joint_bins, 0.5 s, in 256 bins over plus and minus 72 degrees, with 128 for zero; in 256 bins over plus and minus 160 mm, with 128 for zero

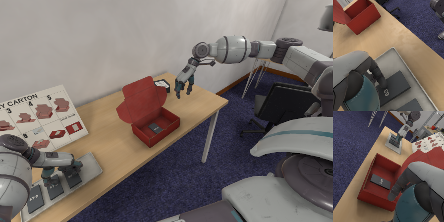R joints 118 50 -90 104 111 -59 -38, 689 -101 994, 0 0 -100, 7 100 0, 30, tips 22 23 153, 22 93 155, 9 54 93. L joints 101 69 -83 71 117 -78 -92, 687 586 841, 0 14 -99, -4 99 14, 32, tips 23 -20 139, 24 -90 139, 9 -54 92. Torso joints 422. Base. Camera 144 453 1480, 62 -48 -62, -62 -78 -1

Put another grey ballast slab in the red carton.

128 128 128 128 128 128 128 65 128 128 128 128 128 128 128 128 128 128 129 130 129 134 126 127 82 128 128 128 127 124 129 128 128 128 128 128 128 128
